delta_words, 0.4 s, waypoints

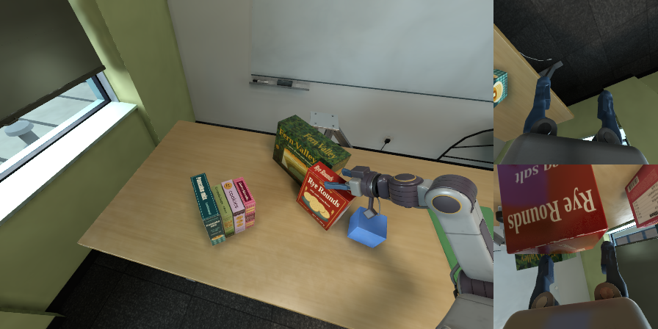R 282 474 358, -47 61 64, -81 0 -59, 72. L -280 414 -85, 0 100 0, -85 0 -52, 72. Base. Head -32 49. Camera 1437, 0 75 66, 100 0 0

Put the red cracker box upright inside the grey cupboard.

R left 11 down 15 away 14 tipaway 0 L right 0 B500500500
